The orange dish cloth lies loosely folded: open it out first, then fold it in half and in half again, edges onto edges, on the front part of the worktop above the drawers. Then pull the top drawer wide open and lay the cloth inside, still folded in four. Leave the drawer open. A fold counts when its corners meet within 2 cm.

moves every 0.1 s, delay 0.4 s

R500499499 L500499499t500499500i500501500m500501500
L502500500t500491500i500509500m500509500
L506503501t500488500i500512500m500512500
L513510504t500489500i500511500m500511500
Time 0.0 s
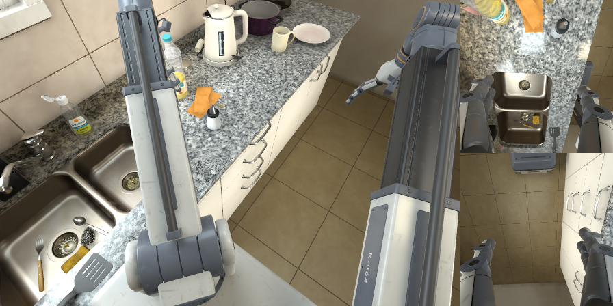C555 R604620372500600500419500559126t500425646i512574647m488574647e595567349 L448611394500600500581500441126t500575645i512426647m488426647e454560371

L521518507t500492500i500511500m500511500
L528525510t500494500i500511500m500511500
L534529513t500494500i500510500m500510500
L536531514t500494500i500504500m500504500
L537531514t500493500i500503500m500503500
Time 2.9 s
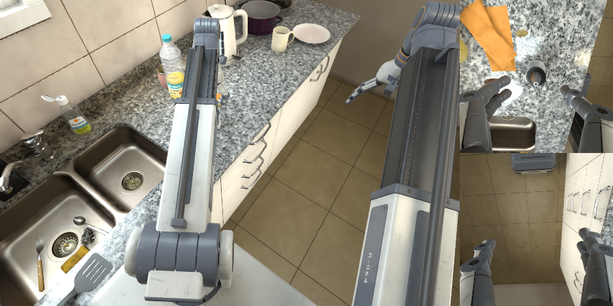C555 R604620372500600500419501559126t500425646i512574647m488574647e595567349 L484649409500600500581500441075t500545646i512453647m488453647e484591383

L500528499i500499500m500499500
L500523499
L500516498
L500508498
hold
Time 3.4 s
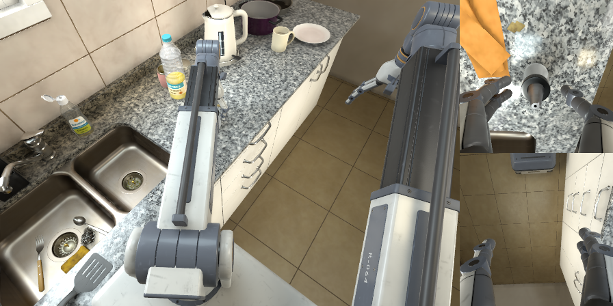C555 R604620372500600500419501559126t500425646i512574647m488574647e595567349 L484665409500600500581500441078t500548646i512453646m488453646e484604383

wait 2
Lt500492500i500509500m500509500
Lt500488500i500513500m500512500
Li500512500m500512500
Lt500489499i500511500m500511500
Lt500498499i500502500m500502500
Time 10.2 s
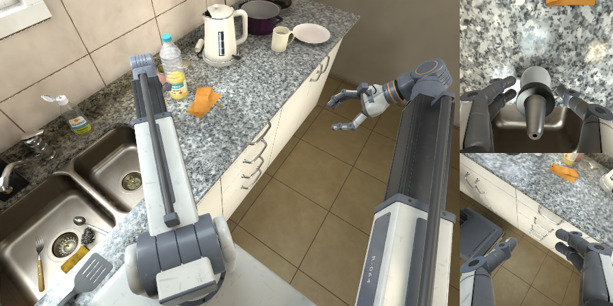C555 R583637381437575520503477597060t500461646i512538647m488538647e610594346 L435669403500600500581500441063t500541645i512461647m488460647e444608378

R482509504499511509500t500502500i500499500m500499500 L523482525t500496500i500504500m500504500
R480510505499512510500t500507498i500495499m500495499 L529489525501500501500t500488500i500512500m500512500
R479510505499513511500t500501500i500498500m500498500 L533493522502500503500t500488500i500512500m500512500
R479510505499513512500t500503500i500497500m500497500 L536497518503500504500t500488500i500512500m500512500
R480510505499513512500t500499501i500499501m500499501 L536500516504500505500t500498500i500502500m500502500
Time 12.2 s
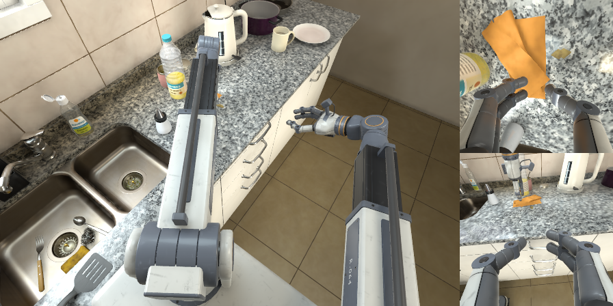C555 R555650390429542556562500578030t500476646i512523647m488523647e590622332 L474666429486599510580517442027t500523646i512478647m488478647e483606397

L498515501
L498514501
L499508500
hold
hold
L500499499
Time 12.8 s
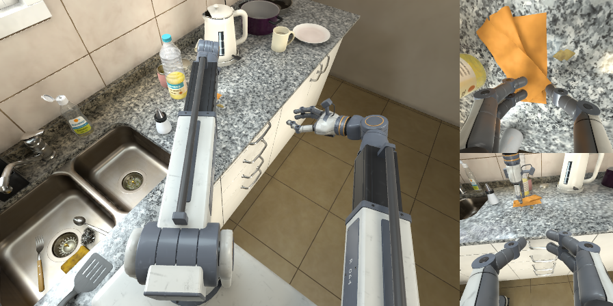C555 R556650390429543556562500578030t500476646i512523647m488523647e590622332 L474671430486599510580517442028t500523646i512478647m488478647e482609397

L500501499
L500503499
L500504499
L500504499
L500505499
L500505499
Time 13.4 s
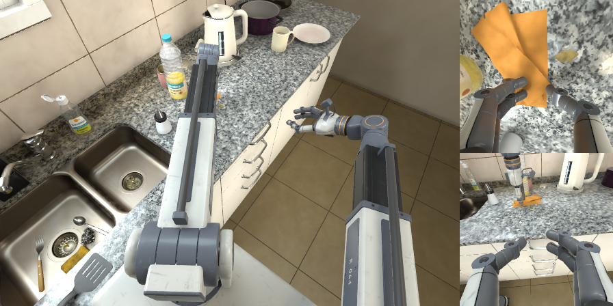C555 R556650390429543556562500578030t500476646i512523647m488523647e590622332 L474673430486599510580517442028t500523646i512478647m488478647e482612398

L500498499
Lt500501500
hold
hold
hold
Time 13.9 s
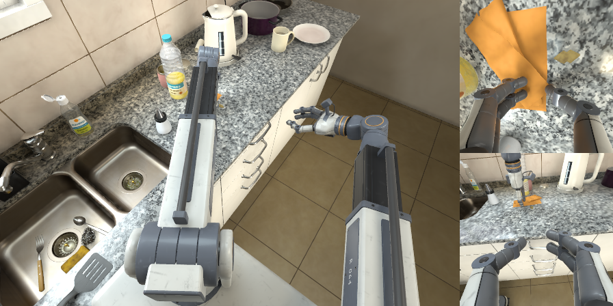C555 R556650390429542556562500578030t500476646i512523647m488523647e590622332 L474675430486599510580517442027t500522645i512478647m488478647e482614398

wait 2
L503499497
L509499495500501500500
L514500493
L517500491500502501500
L518500491500502501500
L519501491500502500500
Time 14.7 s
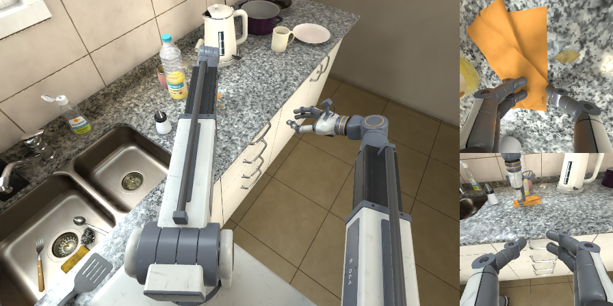C555 R556650390429543556562500578030t500476646i512523647m488523647e590622332 L474675430486599510580517442028t500523645i512478647m488478647e482614398

L519502491500502500500t500502501
L519502491500502500500t500503502
L520502491500502500500t500505502
L520502491t500507503
L519503491500502500500t500509503
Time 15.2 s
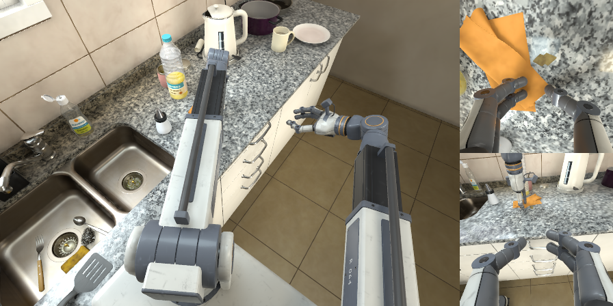C555 R556650390429543556562500578030t500476646i512523647m488523647e590622332 L483675426486598511578518440025t500520644i512478647m488478647e491614393

L517503492t500510503
L512502494t500512503
Lt500514504
Lt500515504
Lt500515504
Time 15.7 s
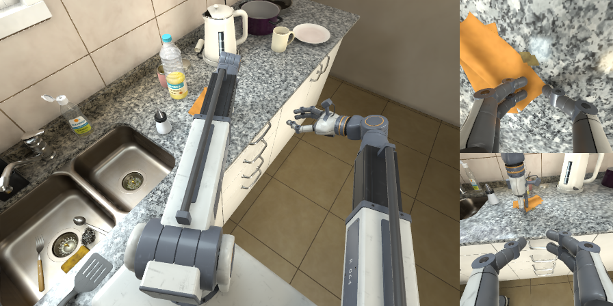C555 R556650390429543556562500578030t500476646i512523647m488523647e590622332 L492676422486598511576518437021t500517644i512478647m488478647e498614390

L502503499t500516504
hold
Lt500517503
L502503498
L502499498t500517503
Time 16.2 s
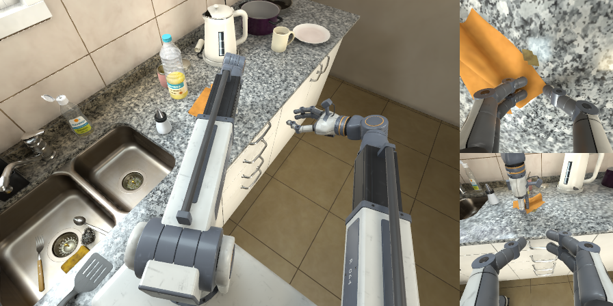C555 R556650390429543556562500578030t500476646i512523647m488523647e590622332 L494676422486598511576518437024t500519644i512478647m488478647e499614389

L503495498500500499500t500516504
L501493500498501497500
L499494502495501494500t500497499i500502499m500502499
L496496503493500491500t500485496i500505499m500505499
L496497503493500491500t500479494i500509498m500509498
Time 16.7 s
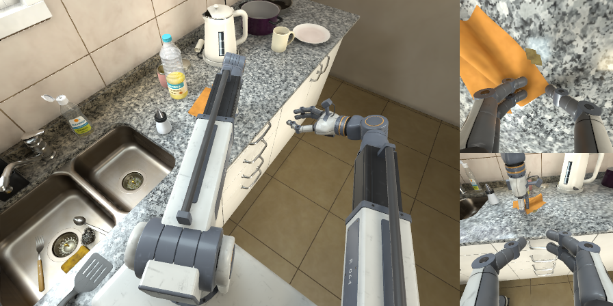C555 R556650390429543556562500578030t500476646i512523647m488523647e590622332 L494675421486598511576518437032t500527646i512478647m488478647e499613389

L497498501495500494500t500496500i500498501m500498501
Lt500502501
hold
hold
Li500499500m500499500
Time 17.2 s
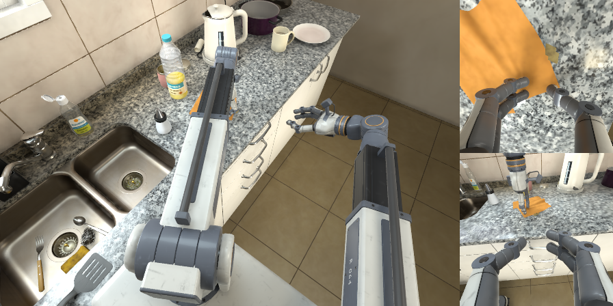C555 R555650390429543556562500578030t500476646i512523647m488523647e590622332 L494673422497600503577504436021t500521644i512483646m488483646e493611394

L501499499500502500500
L503499499500507500500
L506500499500512500500
L508500498500516500500
L508501498500517500500
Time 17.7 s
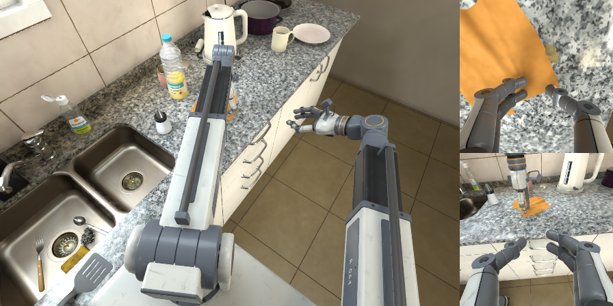C555 R555650390429543556562500578030t500476646i512523647m488523647e590622332 L494673422499600501576501435028t500523645i512478647m488478647e492611396

L507501498500515500500
L505503499500510500500
L503505499
L501506499
hold
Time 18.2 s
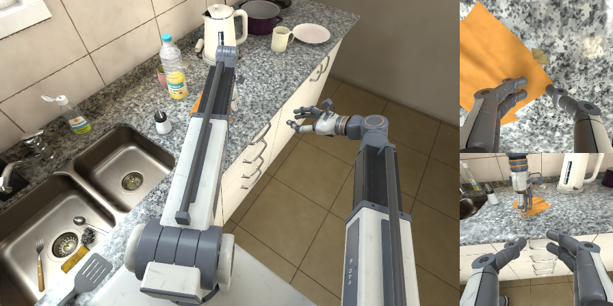C555 R556650390429543556562500578030t500476646i512523647m488523647e590622332 L497674422499600501558501418028t500523645i512478647m488478647e495612396

hold
hold
hold
hold
Lt500496500i500505500m500505500
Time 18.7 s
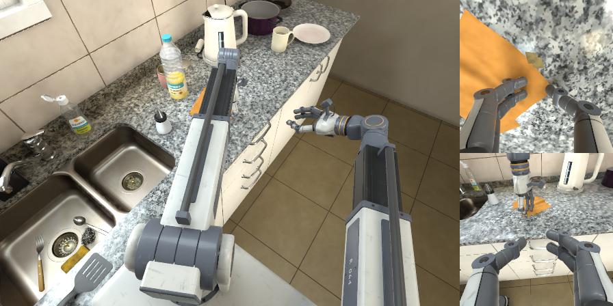C555 R556650390429543556562500578030t500476646i512523647m488523647e590622332 L498676422499600501555501416027t500523645i512478647m488478647e496614396

hold
L500500499t500496500i500505500m500505500
Lt500496500i500505500m500505500
Lt500496500i500505500m500505500
Lt500496500i500505500m500505500
Lt500496500i500504500m500505500
L499501498t500496500i500504500m500505500
Lt500496500i500504500m500505500
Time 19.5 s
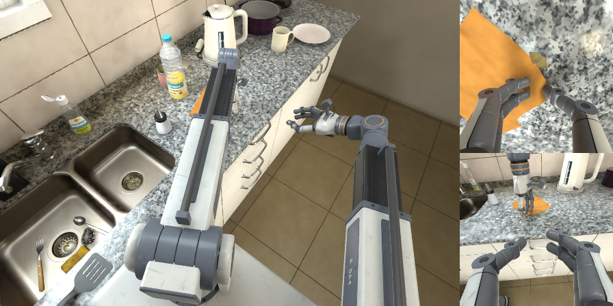C555 R556650390429543556562500578030t500476646i512523647m488523647e590622332 L498676422499600501555501416015t500517645i512485646m488485646e496614396

Li500504500m500504500
L500500499t500497501i500504501m500504501
Lt500497501i500504501m500504501
Lt500496500i500504500m500504500
Lt500495500i500505500m500505500
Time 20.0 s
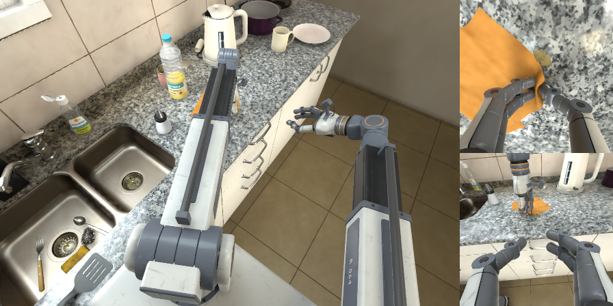C555 R556650390429543556562500578030t500476646i512523647m488523647e590622332 L498676422499600501555501416003t500511645i512491646m488492646e496614396

Lt500496500i500505500
Lt500495498i500504498m500504498
Lt500494497i500505497m500506497
Li500505498
Lt500494498m500506498
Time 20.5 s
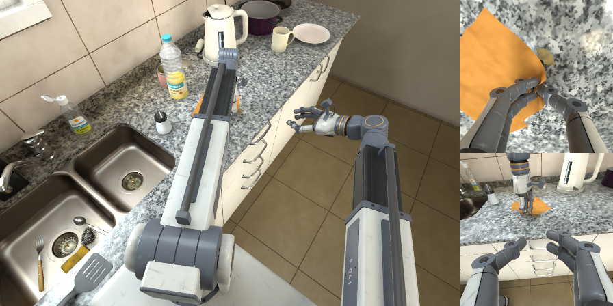C555 R556650390429542556562500578030t500476646i512523647m488523647e590622332 L498676422499600501555501416000t500509646i512495648m488496648e496613396

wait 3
R498499500501500500500 L498495498500499500500
R497499500502499499500 L496487497500497499500
R493500501503499499500 L494475496500495499500
R491500501505498499500 L493467495500493499500
R487501502507497498500 L494463494499493500500
R485501503509497497500 L495463492499492500500
R482502504510497497500 L497462489500489500500
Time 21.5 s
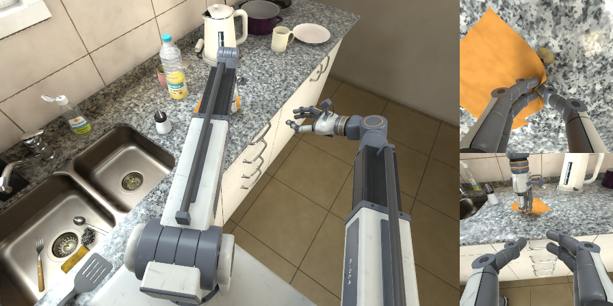C555 R555650390429542556562499579030t500476646i512523647m488523647e589622332 L497673421500600501557501418000t500509647i512496648m488496648e494610395

R480502504510496497500 L499460486500485500500
R481502503510496497500 L501458484500483500500
R483502503510497497500 L503457483500482500500
R486502503508497498500 L504459482500482500500
R488501502506498498500 L504462482499484500500
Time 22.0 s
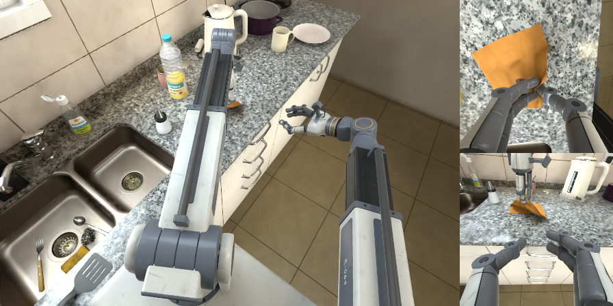C555 R548651392428538558558487580030t500476646i512523647m488523647e584625332 L495657418500600500567500426000t500509647i512496648m488496648e492598392

R492500501504498499500 L504470486499488500500
R494499500503499499500 L503480491500492500500
L501490495500496500500
R499499499501500500500
L500498499
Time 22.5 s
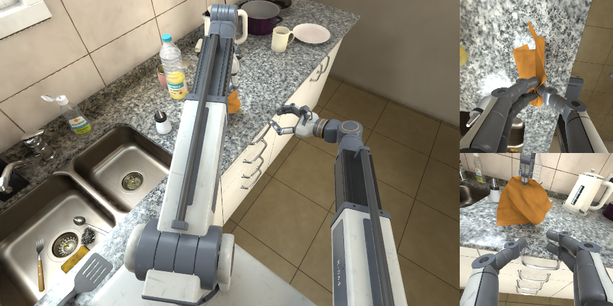C555 R540653394426532559552472580030t500476646i512523647m488523647e578629334 L496635410500600500587500451000t500509647i512496648m488496648e494579384

hold
hold
hold
hold
hold
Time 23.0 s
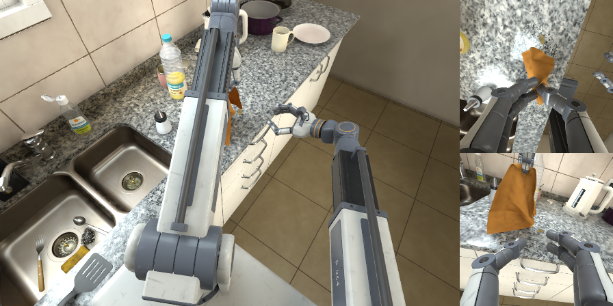C555 R539653394426531559552470580030t500476646i512523647m488523647e578630334 L497632408500600500589500455000t500509647i512496648m488496648e494577383

hold
hold
hold
hold
hold
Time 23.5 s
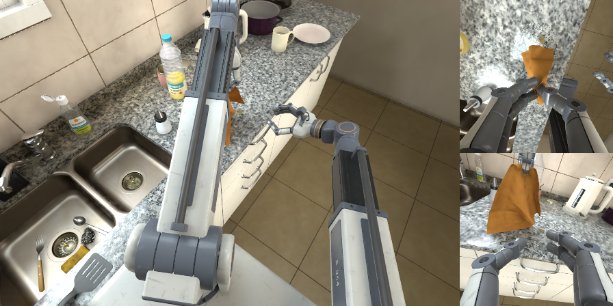C555 R539653394426531559552470580030t500476646i512523647m488523647e578630334 L497632408500600500589500455000t500509647i512496648m488496648e494577383

hold
hold
hold
hold
hold
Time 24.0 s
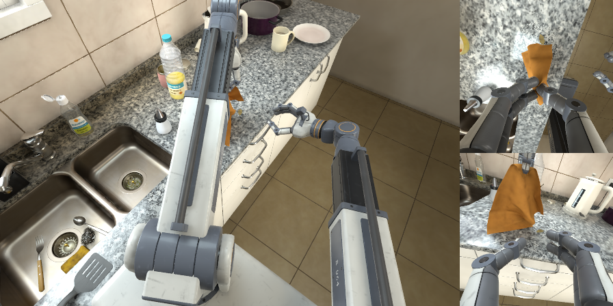C555 R539653394426531559552470580030t500476646i512523647m488523647e578630334 L497632408500600500589500455000t500509647i512496648m488496648e494577383

hold
hold
hold
hold
hold
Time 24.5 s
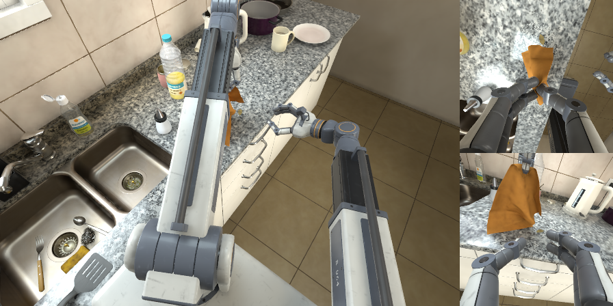C555 R539653394426531559552470580030t500476646i512523647m488523647e578630334 L497632408500600500589500455000t500509647i512496648m488496648e494577383

hold
hold
hold
hold
hold
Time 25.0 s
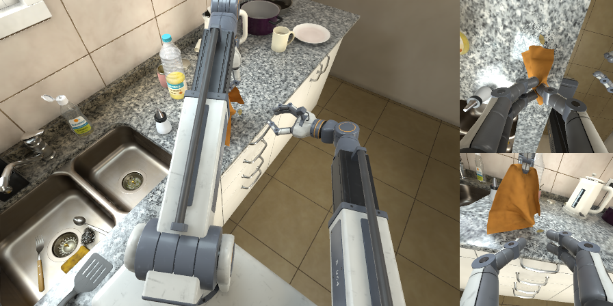C555 R539653394426531559552470580030t500476646i512523647m488523647e578630334 L497632408500600500589500455000t500509647i512496648m488496648e494577383

hold
hold
hold
hold
hold
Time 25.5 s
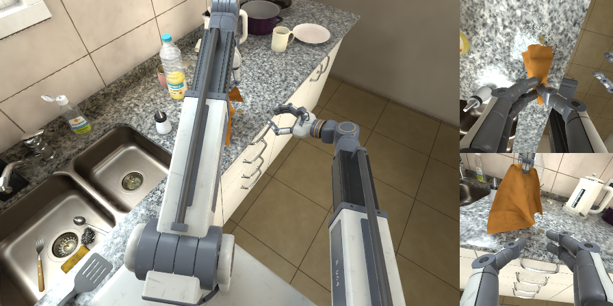C555 R539653394426531559552470580030t500476646i512523647m488523647e578630334 L497632408500600500589500455000t500509647i512496648m488496648e494577383

hold
hold
hold
hold
hold
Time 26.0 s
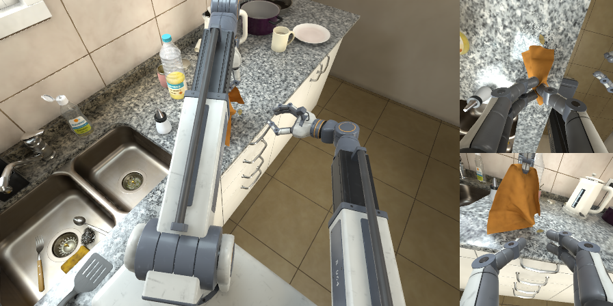C555 R539653394426531559552470580030t500476646i512523647m488523647e578630334 L497632408500600500589500455000t500509647i512496648m488496648e494577383

hold
hold
hold
hold
hold
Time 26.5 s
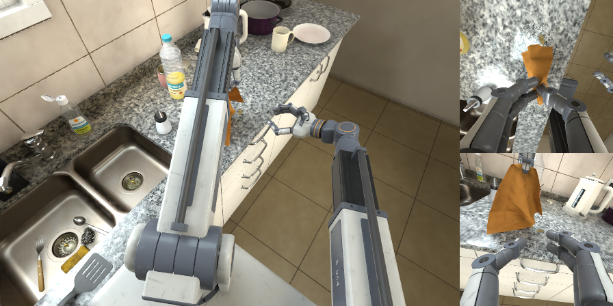C555 R539653394426531559552470580030t500476646i512523647m488523647e578630334 L497632408500600500589500455000t500509647i512496648m488496648e494577383

hold
hold
hold
hold
hold
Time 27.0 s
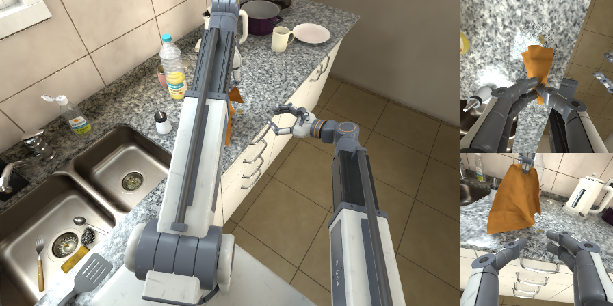C555 R539653394426531559552470580030t500476646i512523647m488523647e578630334 L497632408500600500589500455000t500509647i512496648m488496648e494577383

hold
hold
hold
hold
hold
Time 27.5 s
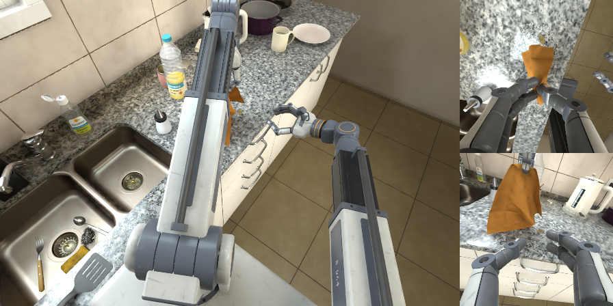C555 R539653394426531559552470580030t500476646i512523647m488523647e578630334 L497632408500600500589500455000t500509647i512496648m488496648e494577383

hold
hold
hold
hold
hold
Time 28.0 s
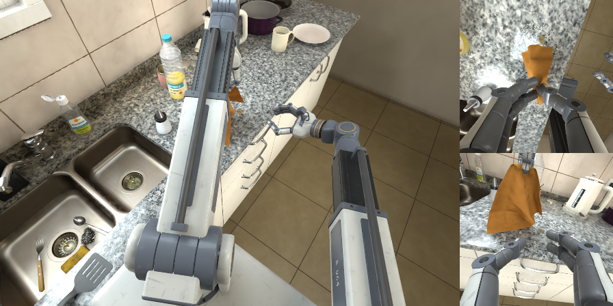C555 R539653394426531559552470580030t500476646i512523647m488523647e578630334 L497632408500600500589500455000t500509647i512496648m488496648e494577383

hold
hold
hold
hold
hold
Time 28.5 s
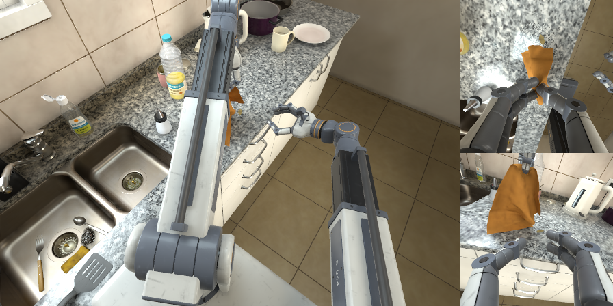C555 R539653394426531559552470580030t500476646i512523647m488523647e578630334 L497632408500600500589500455000t500509647i512496648m488496648e494577383

hold
hold
hold
hold
hold
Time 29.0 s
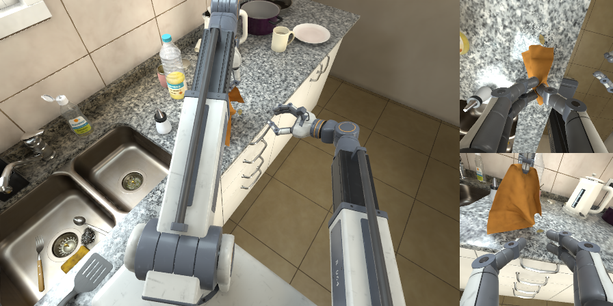C555 R539653394426531559552470580030t500476646i512523647m488523647e578630334 L497632408500600500589500455000t500509647i512496648m488496648e494577383

hold
hold
R499498500
R495498504501499500500
R488497510501498500500
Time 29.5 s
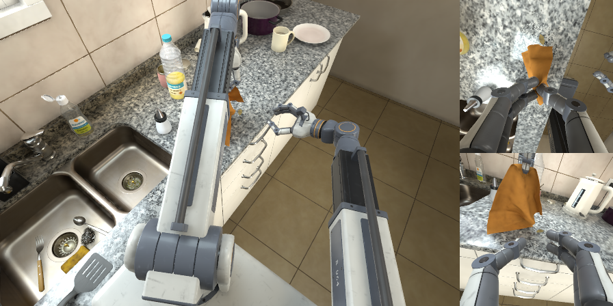C555 R539653394426531559552470580030t500476646i512523647m488523647e578630334 L497632408500600500589500455000t500509647i512496648m488496648e494577383

R478496520502497501500
R468494528503495501500
R463494532504494501500
R463495531504495501500
R470498525503497500500
R476500518502498500500
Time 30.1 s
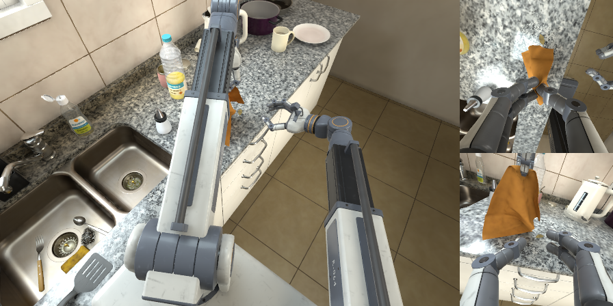C555 R531652402423529557548469582030t500476646i512523647m488523647e572630342 L497632408500600500589500455000t500509647i512496648m488496648e494577383

R480502513
R481504512
R482504511
R485503509
R491501505
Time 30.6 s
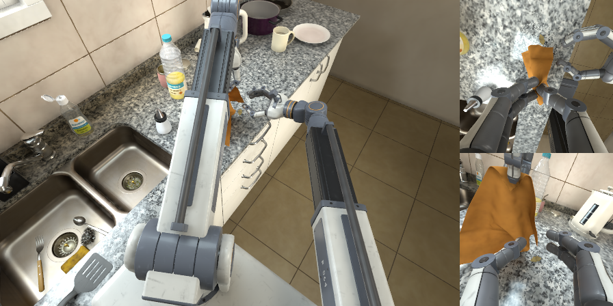C555 R517651413419526553543465583030t500476646i512523647m488523647e564631355 L497632408500600500589500455000t500509647i512496648m488496648e494577383

hold
hold
R500498498
hold
hold
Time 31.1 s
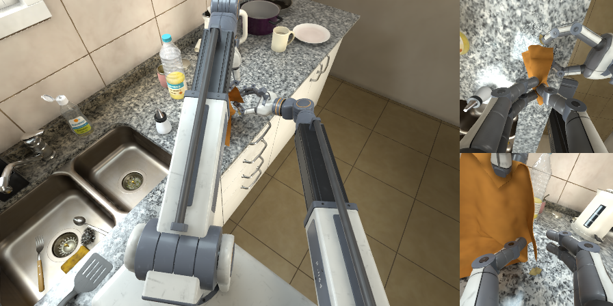C555 R510654418419526553544465583030t500476646i512523647m488523647e557634360 L497632408500600500589500455000t500509647i512496648m488496648e494577383

Rt500505500i500496500m500496500
Rt500506500i500495500m500495500
Rt500506500i500495500m500495500
Rt500506500i500495500m500495500
Rt500506500i500495500m500495500
Rt500506500i500495500m500495500
Rt500506500i500495500m500495500
Rt500506500i500495500m500495500
